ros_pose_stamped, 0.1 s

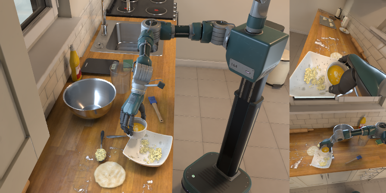R 643 -87 149, -4 20 -98, 97 26 1, 81, tips 14 2 125, 21 98 126, 4 99 125, -13 94 122, -27 95 107. Camera 1181 588 986, -51 -60 -62, -77 63 2
pose: {position: {x: 0.6434, y: -0.0872, z: 0.1490}, orientation: {x: -0.606, y: -0.789, z: -0.066, w: 0.077}}
gripper: {position: 0.0811}
thumb: {thumb_x: 0.0144, thumb_y: 0.0024, thumb_z: 0.1249}
index: {index_x: 0.0213, index_y: 0.0983, index_z: 0.1257}
middle: {middle_x: 0.0041, middle_y: 0.0987, middle_z: 0.1254}
ring: {ring_x: -0.0125, ring_y: 0.0940, ring_z: 0.1220}
little: {little_x: -0.0273, little_y: 0.0949, little_z: 0.1067}

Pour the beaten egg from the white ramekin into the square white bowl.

pose: {position: {x: 0.6508, y: -0.0761, z: 0.1521}, orientation: {x: -0.577, y: -0.815, z: -0.032, w: 0.040}}
gripper: {position: 0.0662}
thumb: {thumb_x: 0.0152, thumb_y: 0.0436, thumb_z: 0.1191}
index: {index_x: 0.0209, index_y: 0.0786, index_z: 0.1277}
middle: {middle_x: 0.0047, middle_y: 0.0836, middle_z: 0.1252}
ring: {ring_x: -0.0119, ring_y: 0.0890, ring_z: 0.1224}
little: {little_x: -0.0272, little_y: 0.0950, little_z: 0.1067}
